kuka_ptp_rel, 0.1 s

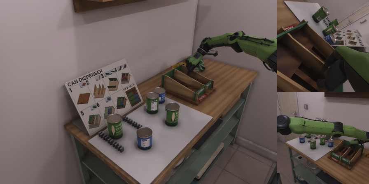R joints -49 86 27 75 42, 239 -743 914, 24 -25 -94, 75 66 2, 9, tips 15 30 124, 16 63 126, 7 44 67, -10 39 62. Torso joints 686. Base. Camera 699 523 1541, -6 -85 -52, -100 9 -2

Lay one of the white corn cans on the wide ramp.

GRIP(7.2)
SET_middle({middle_x 0.0, middle_y -1.0, middle_z 1.7})
SET_ring({ring_x 0.0, ring_y 0.6, ring_z 1.3})
SET_torso({t1 10.0})
